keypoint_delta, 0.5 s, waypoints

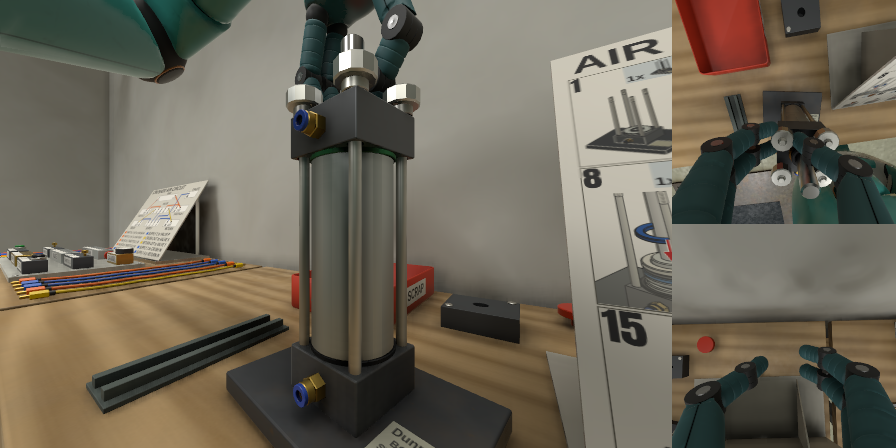R 500 -137 148, 19 94 28, 83 -1 -56, 33, tips 0 -26 145, 12 24 146, -12 24 146. L 13 -90 206, 0 100 1, 67 0 -74, 13, tips 0 16 145, 12 -14 146, -12 -14 146. Base. Head 34 0. Camera 128, 0 0 100, 100 0 0

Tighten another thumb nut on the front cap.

R500501501496499502504499497t500500500i500500500m500500500 L499500501505500495497500505t500503500i500496500m500496500 B500500500
